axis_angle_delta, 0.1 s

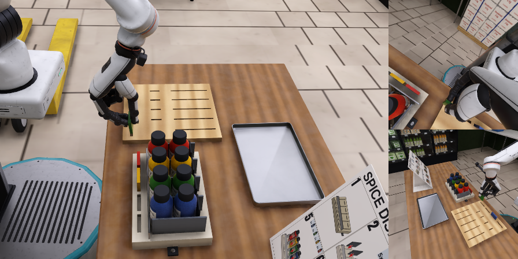R 446 -198 929, 33 -2 -94, -94 -15 -32, 2, tips 22 44 178, 30 68 172, 7 66 169, -14 57 94, -30 55 85. Base. Camera 586 -1061 1644, 4 76 -65, 100 -1 6

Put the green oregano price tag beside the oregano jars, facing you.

position: 0.3 -3.7 0.0; rotation: -0.86 -0.15 0.50 1.0; gripper: 0.0; thumb: 0.1 1.3 -0.3; index: 0.0 -0.4 -0.2; middle: 0.0 -0.4 -0.3; ring: 0.0 0.0 -0.1; little: 0.0 0.0 0.0
base: 0.0 0.0 0.0
